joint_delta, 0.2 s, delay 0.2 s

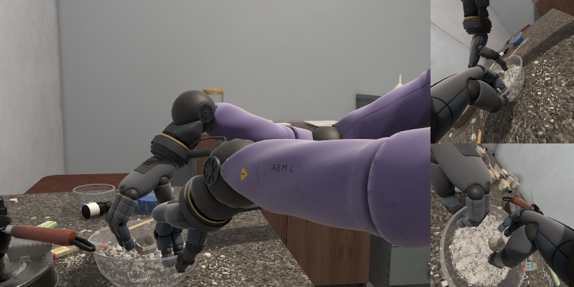R joints 59 33 -34 85 52 -73 -3, 654 -246 62, 0 1 -100, 87 49 1, 48, tips 16 8 106, 26 72 107, 7 72 107. L joints 86 -4 -91 60 66 -31 13, 607 -170 51, 13 -22 -97, -51 82 -26, 0, tips 17 -36 105, 26 -50 106, 7 -50 106. Torso joints 224. Camera 625 417 295, -11 -98 -15, -99 11 0

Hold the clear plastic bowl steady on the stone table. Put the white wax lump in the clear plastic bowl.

R525506507525495456540501t500499500i500501500 Lt500491497i500507497m500503499
